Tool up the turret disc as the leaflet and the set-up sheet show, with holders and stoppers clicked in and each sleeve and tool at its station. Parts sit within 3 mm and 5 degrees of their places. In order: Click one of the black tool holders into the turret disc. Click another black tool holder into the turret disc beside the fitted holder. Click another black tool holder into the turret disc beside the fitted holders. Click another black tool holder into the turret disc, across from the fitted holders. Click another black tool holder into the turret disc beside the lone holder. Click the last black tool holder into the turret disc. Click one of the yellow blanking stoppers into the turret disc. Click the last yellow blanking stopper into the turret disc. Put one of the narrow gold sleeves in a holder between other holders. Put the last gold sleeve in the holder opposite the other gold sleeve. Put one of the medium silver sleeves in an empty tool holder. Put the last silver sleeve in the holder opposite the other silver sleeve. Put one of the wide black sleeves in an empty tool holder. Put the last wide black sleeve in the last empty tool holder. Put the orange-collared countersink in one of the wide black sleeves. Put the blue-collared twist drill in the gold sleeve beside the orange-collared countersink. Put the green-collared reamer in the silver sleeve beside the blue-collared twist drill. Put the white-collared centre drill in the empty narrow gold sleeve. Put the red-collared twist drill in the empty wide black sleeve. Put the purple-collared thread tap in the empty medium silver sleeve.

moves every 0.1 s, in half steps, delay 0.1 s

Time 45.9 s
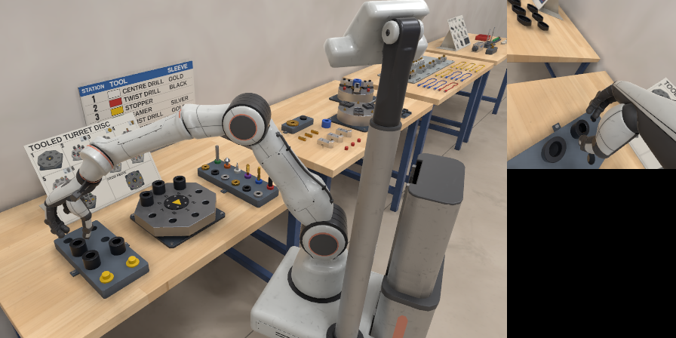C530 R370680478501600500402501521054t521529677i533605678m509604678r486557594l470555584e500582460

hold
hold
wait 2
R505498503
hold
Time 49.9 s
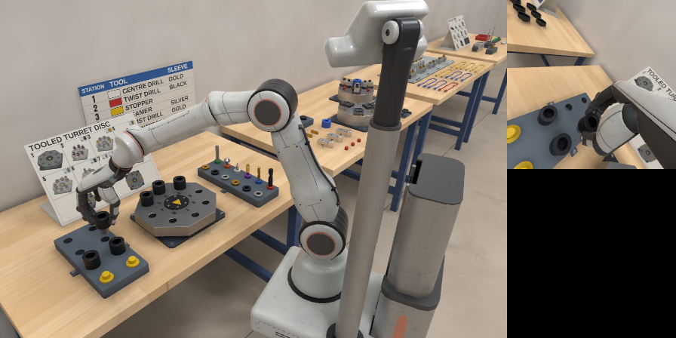C530 R393676493499600500402499521036t521538676i534596678m508595677r486560580l469559573e520572462

R589488557
R591488557
R591488557
R589488557
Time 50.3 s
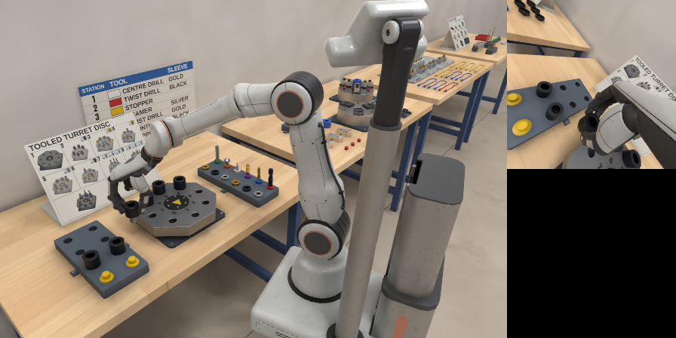C530 R412674505499600500402499521036t521538676i534596678m508595677r486560580l469559573e532569461

R592488559
R591488557
R593490556
R589490555
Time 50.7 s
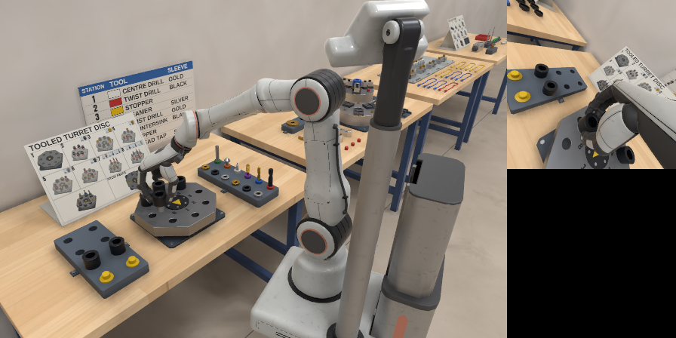C530 R432672517499600500402499521036t521538676i534596678m508595677r486560580l469559573e542567458

R589488557
R589490555
R584494550
R568502541
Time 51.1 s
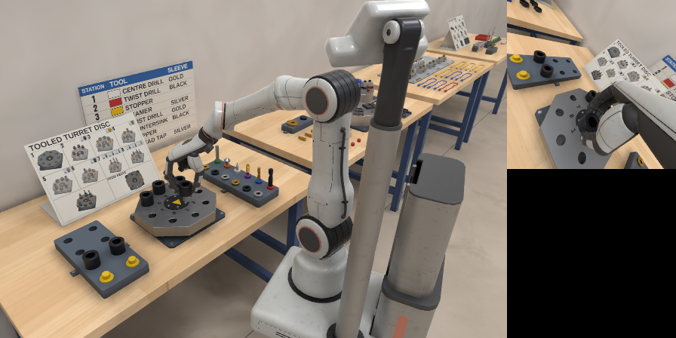C530 R451671530499600500402499521036t521538676i534596678m508595677r486560580l469559573e547567455

R552508532
R531514520
R514514509
R505508503
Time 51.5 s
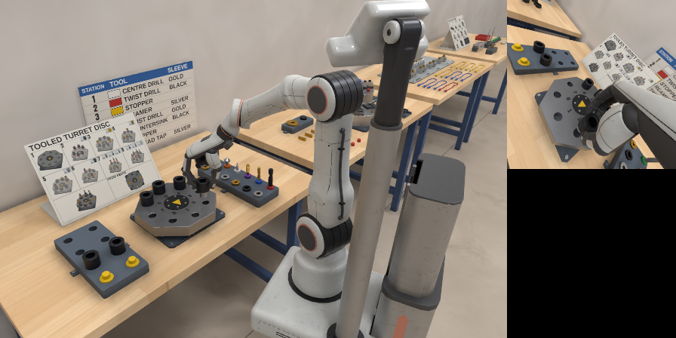C530 R460673536499600500402499521036t521538676i534596678m508595677r486560580l469559573e546567456

hold
R502496500
hold
hold
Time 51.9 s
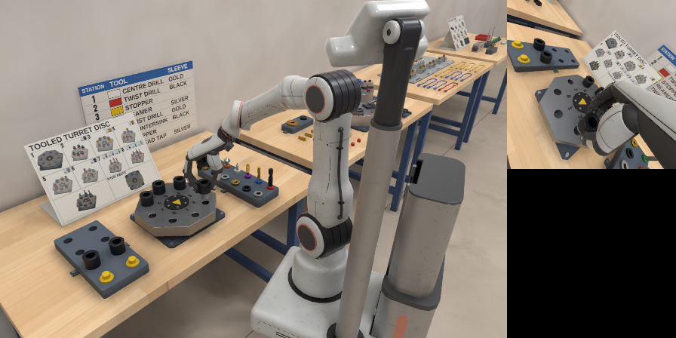C530 R461674536500600500402500521036t521538676i534596678m508595677r486560580l469559573e546567457

hold
Rt505541485m500480493r500501499
hold
R500496498
hold
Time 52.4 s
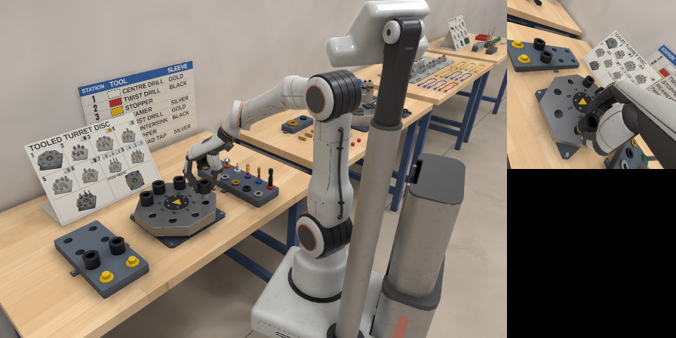C530 R461674536500600500402500521036t521538676i534596678m508595678r486561580l469559572e546567457

hold
hold
R502510500
R502522502
R502524502
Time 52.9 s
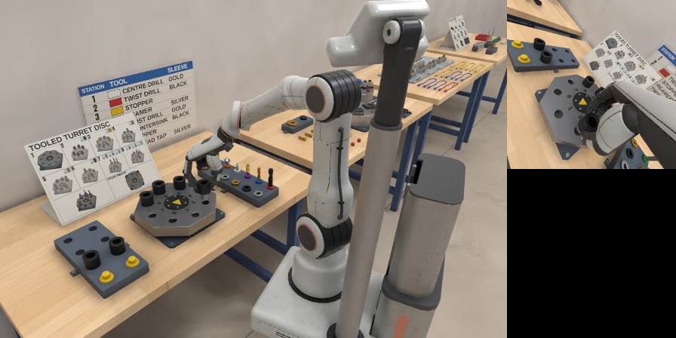C530 R461676536501600500402501521036t521538676i534596678m508595678r486561580l469559572e545567458

R502516500
R502518500
R502524498
R502528498
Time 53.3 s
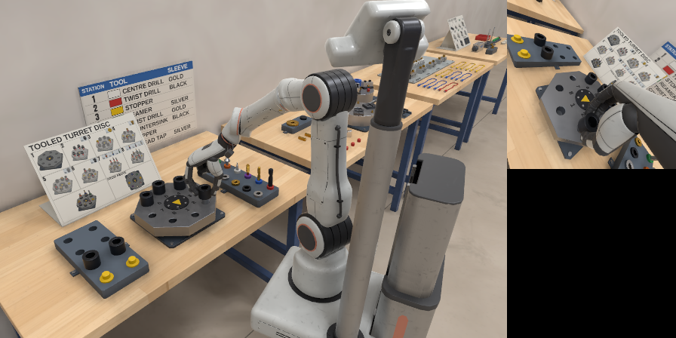C530 R461682536501600500402501521036t521538676i534596678m508595678r486561580l469559572e544567460

R500526498
R500514498
R502502498
hold
